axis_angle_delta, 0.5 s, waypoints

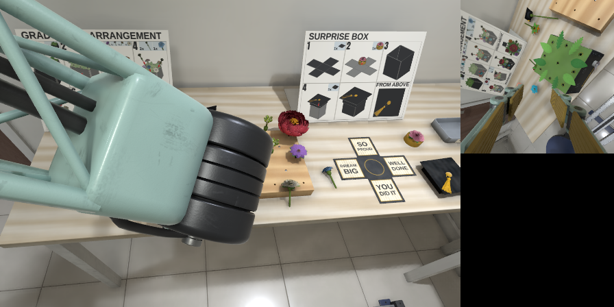R 834 -350 230, 17 60 -78, -24 -74 -63, 64. Base. Camera 693 -628 671, 50 34 -80, 63 -78 6

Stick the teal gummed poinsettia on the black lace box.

position: -0.4 8.7 -0.7; rotation: -0.87 0.03 0.49 31.1; gripper: 6.8
base: 0.0 0.0 0.0
